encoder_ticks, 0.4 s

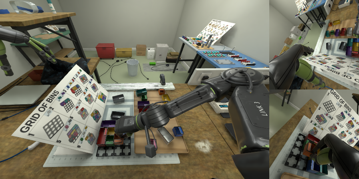R joints 95 30 -111 136 49 -34 45, 260 50 86, -1 16 -99, 15 98 16, 0, tips 15 40 124, 16 52 126, 6 44 64, -10 42 57, -21 41 52. L joints 95 67 -43 96 108 -104 -7, 397 337 387, 0 0 -100, -69 72 0, 96, tips 15 12 123, 21 -106 124, 4 -106 125, -13 -107 122, -28 -104 102. Torso joints 469. Base. Camera 105 -1 542, 72 -3 -69, -4 -100 0
3130,2389,787,3601,2608,1656,2561,0,15,40,124,16,52,126,6,44,64,-10,42,57,-21,41,52,3132,2816,1557,3140,3275,860,1963,96,15,12,123,21,-106,124,4,-106,125,-13,-107,122,-28,-104,102,469,0,0,2048

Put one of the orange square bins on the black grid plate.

3060,2388,769,3578,2538,1656,2551,0,15,47,122,17,45,123,6,44,65,-11,43,57,-21,41,53,3132,2816,1557,3140,3276,860,1963,96,15,12,123,21,-106,124,4,-106,125,-13,-107,122,-28,-104,102,469,0,0,2048
